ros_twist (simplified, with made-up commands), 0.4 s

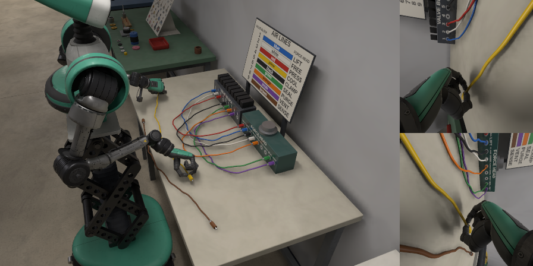R 295 -264 25, 6 -67 -74, 99 10 -2, 0, tips 18 36 106, 19 57 108, 7 43 65, -10 40 59, -21 40 53. L 348 437 24, 20 63 -75, -95 30 0, 0, tips 17 -35 106, 20 -55 108, 6 -43 68, -10 -40 60, -21 -40 55. Base. Camera 6 -1169 982, 27 74 -61, 94 -35 0

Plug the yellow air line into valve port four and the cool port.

right_twist: {linear: {x: 0.159, y: -0.042, z: 0.054}, angular: {x: 0.09, y: 0.00, z: 0.64}}
right_gripper: {position: 0.000}
right_thumb: {thumb_x: 0.002, thumb_y: 0.002, thumb_z: -0.002}
right_index: {index_x: 0.002, index_y: -0.001, index_z: -0.001}
right_middle: {middle_x: 0.000, middle_y: 0.003, middle_z: -0.002}
right_ring: {ring_x: 0.001, ring_y: 0.004, ring_z: -0.001}
right_little: {little_x: -0.001, little_y: 0.003, little_z: -0.003}
left_twist: {linear: {x: 0.152, y: -0.110, z: 0.054}, angular: {x: -0.05, y: 0.05, z: -0.52}}
left_gripper: {position: 0.000}
left_thumb: {thumb_x: -0.002, thumb_y: 0.002, thumb_z: 0.001}
left_index: {index_x: 0.000, index_y: -0.005, index_z: 0.003}
left_middle: {middle_x: 0.000, middle_y: -0.003, middle_z: -0.005}
left_ring: {ring_x: 0.000, ring_y: -0.003, ring_z: -0.004}
left_little: {little_x: -0.002, little_y: -0.002, little_z: -0.006}
cmd_vel: {linear: {x: 0.000, y: 0.000}, angular: {z: 0.000}}
